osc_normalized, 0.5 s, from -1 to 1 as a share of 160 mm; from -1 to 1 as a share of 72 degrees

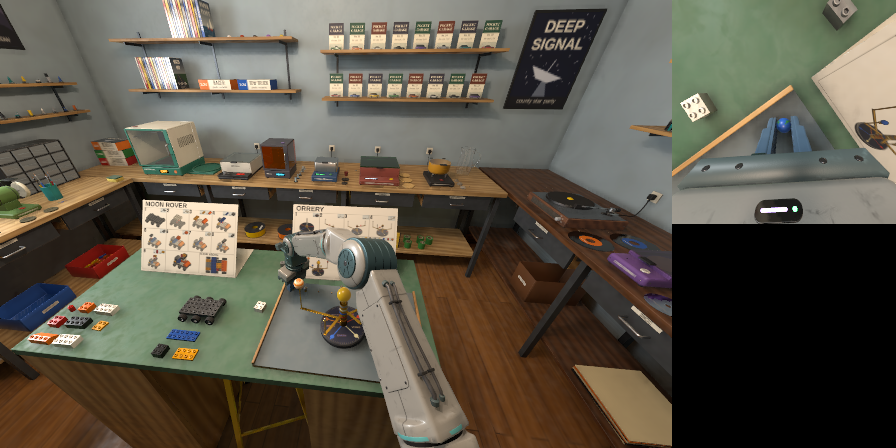R 661 354 33, 12 17 -98, 82 -57 0, 19. Base. Camera 13 155 717, 85 5 -53, 5 -100 0

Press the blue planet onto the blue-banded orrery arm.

[-0.006, -0.007, 0.126, 0.000, 0.000, 0.000, 1.00, 0.000, 0.000, 0.000]
